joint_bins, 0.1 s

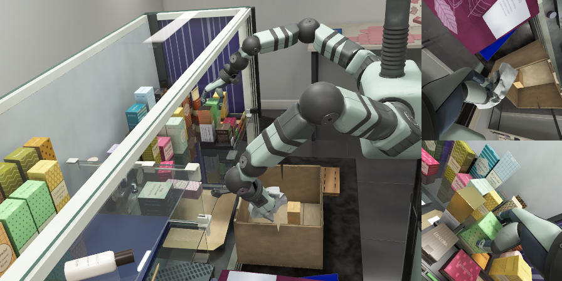R joints 121 39 57 81 45 -2 -45, 650 -238 443, 8 10 -99, 100 5 8, 38, tips 15 13 105, 17 64 105, 3 64 105, -10 63 102. L joints 138 37 2 104 2 -59 95, 416 225 359, 4 -93 -37, 55 -29 79, 0, tips 8 -39 103, 18 -39 104, 3 -46 109, -10 -38 102. Torso joints 824. Base. Camera 269 1230 1093, 24 -85 -46, -97 -21 -11

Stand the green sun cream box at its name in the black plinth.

127 123 127 122 130 124 128 74 128 128 128 128 128 128 128 128 128 128 128 128 128 128 128 128 128 128 128 0 128 128 128 128 128 128 128 128 128 128 128 128 128 128 128 128
